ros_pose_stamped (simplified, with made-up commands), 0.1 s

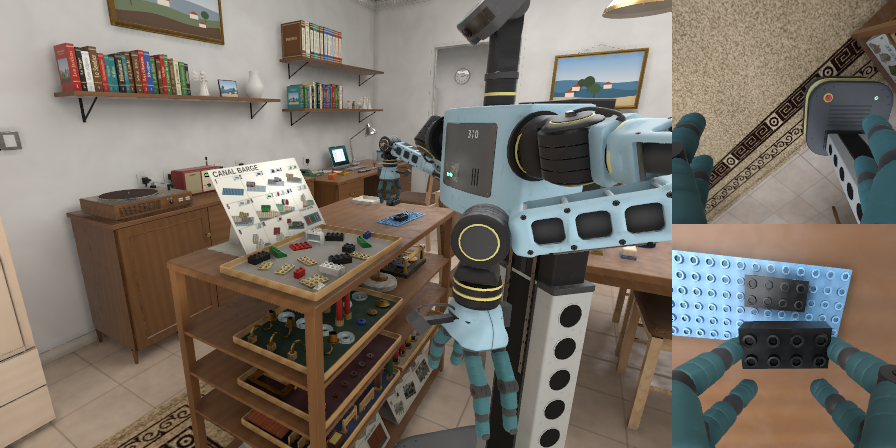R 26 -708 90, 0 2 -100, 73 69 1, 54, tips 19 -34 131, 19 36 131, -19 29 131, -19 -30 131. L 283 342 59, 0 0 -100, 0 -100 0, 112, tips 19 66 131, 19 -66 131, -19 -66 131, -19 66 131. Base. Camera 544 734 421, -19 -94 -27, -98 20 -2
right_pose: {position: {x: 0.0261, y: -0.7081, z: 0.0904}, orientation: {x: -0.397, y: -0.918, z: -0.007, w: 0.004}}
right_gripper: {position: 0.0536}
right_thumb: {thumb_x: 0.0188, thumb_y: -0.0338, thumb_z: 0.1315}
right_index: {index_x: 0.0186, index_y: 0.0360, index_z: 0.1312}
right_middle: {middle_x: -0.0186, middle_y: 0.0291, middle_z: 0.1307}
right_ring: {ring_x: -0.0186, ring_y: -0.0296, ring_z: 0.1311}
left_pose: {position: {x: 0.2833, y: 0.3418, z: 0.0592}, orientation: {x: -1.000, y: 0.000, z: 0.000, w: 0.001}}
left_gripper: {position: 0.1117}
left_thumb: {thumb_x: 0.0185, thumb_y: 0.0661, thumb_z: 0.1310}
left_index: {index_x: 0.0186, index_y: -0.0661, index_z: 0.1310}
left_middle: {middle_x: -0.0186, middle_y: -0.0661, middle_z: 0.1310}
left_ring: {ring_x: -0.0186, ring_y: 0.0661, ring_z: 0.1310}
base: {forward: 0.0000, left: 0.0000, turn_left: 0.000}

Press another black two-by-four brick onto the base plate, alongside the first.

right_pose: {position: {x: 0.0172, y: -0.7160, z: 0.0685}, orientation: {x: -0.434, y: -0.901, z: -0.002, w: 0.005}}
right_gripper: {position: 0.0386}
right_thumb: {thumb_x: 0.0188, thumb_y: -0.0304, thumb_z: 0.1312}
right_index: {index_x: 0.0186, index_y: 0.0301, index_z: 0.1304}
right_ring: {ring_x: -0.0186, ring_y: -0.0292, ring_z: 0.1311}
left_pose: {position: {x: 0.2835, y: 0.3418, z: 0.0591}, orientation: {x: -1.000, y: 0.000, z: 0.000, w: 0.001}}
